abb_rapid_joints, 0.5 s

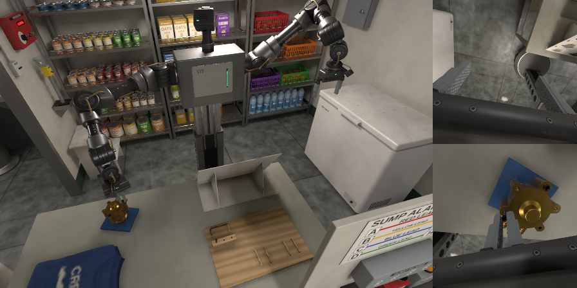R joints 91 63 -123 85 -57 3 -86, 460 -551 141, 0 0 -100, 32 -95 0, 9. L joints -6 131 3 115 -66 35 126, 371 518 482, 0 0 -100, 0 -100 0, 110. Torso joints 940. Base. Camera 1245 -260 1023, -76 18 -63, 26 97 -4
T_ROB_R: MoveAbsJ [90.6,63.3,-123.3,84.9,-57.4,3.0,-86.5], vmax, fine, tool0;
T_ROB_R: g_MoveTo 8.6;
T_ROB_L: MoveAbsJ [-5.9,131.4,3.4,114.8,-66.4,34.9,125.9], vmax, fine, tool0;
T_ROB_L: g_MoveTo 110.0;
Set_torso [940.1];
Set_base [0.0,0.0,0.0];

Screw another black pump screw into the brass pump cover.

T_ROB_R: MoveAbsJ [88.7,62.6,-123.3,83.7,-55.6,2.9,-86.7], vmax, fine, tool0;
T_ROB_R: g_MoveTo 0.0;
